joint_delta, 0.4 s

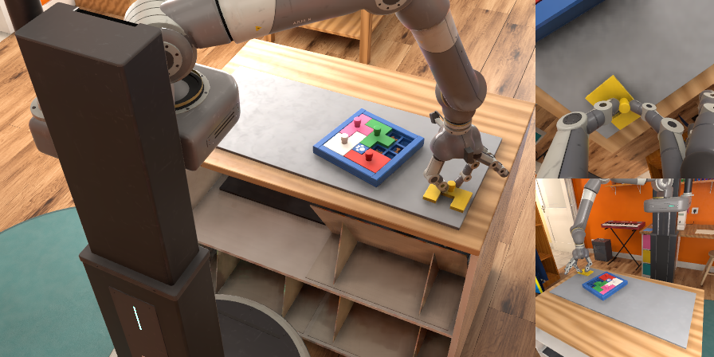R joints 54 74 12 78 -35 30 11, 492 -477 47, 5 -5 -100, 71 -71 6, 14, tips 0 -20 175, 30 120 161, 0 17 178, -30 121 160. Torso joints 919. Camera -698 -673 1170, 63 37 -69, 46 -89 -6

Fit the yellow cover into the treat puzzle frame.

R503464503529504508497486t500518493i500488509m500473486r500487508
